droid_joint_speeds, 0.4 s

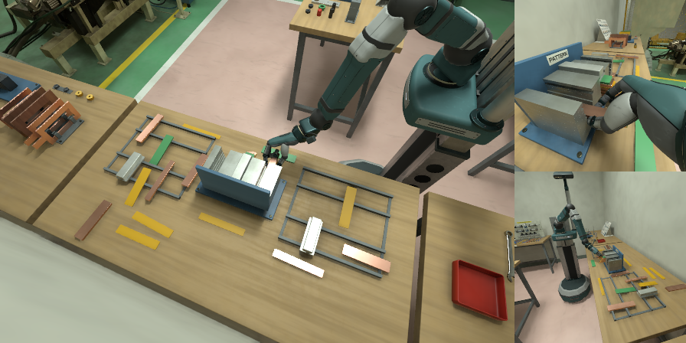R joints -41 55 106 -36 55, 515 443 71, 2 67 -74, 100 0 2, 10, tips 17 29 124, 17 63 126, 6 45 63. Torso joints 743. Base. Camera 383 895 842, 19 -46 -87, -93 -37 -1

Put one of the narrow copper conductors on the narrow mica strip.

[0.00, 0.01, -0.03, 0.08, -0.01, 1.00, -0.002, -0.030, 0.012, -0.003, 0.025, 0.011, 0.000, 0.000, 0.000, 0.000, 0.000, 0.000, 0.000]
